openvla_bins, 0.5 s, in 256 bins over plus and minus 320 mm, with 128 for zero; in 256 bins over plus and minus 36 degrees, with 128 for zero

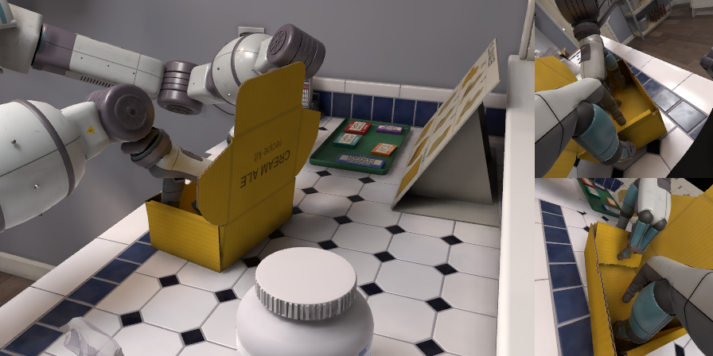R -113 87 911, 1 91 40, 93 -15 33, 22, tips 21 29 154, 22 88 155, 9 54 93. L -27 8 999, 1 91 41, 55 -35 76, 19, tips 21 -31 153, 22 -86 154, 9 -54 93. Base. Camera 474, 0 -91 -41

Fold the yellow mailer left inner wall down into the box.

128 128 128 128 128 128 86 128 128 128 128 128 128 128 128 128 128 127 129 128 128 128 0 129 119 125 129 136 126 128 128 125 128 128 128
